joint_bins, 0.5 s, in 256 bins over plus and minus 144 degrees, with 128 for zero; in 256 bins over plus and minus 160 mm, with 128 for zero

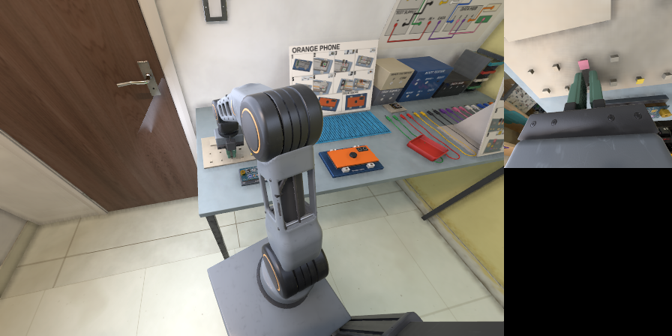R joints 4 18 105 0 56 10, 493 -29 27, 0 0 -100, -24 -97 0, 9. Torso joints 372. Base. Head -27 51. Camera 8 131 545, 56 -29 -77, -46 -89 0

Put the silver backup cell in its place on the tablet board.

129 126 129 128 129 123 16 128 128 128 128 128 128
